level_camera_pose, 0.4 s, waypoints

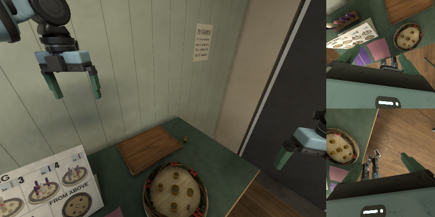R 391 311 213, 0 100 0, 95 0 -30, 110. L -261 141 348, 0 100 0, 100 0 0, 110. Base. Head 0 29. Camera 662, 0 48 88, 100 0 0
R598578303500600500595500470110 L435535337500600500600500500110 B500500500 E500500

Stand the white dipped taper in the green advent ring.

L399520330509593537598485512110
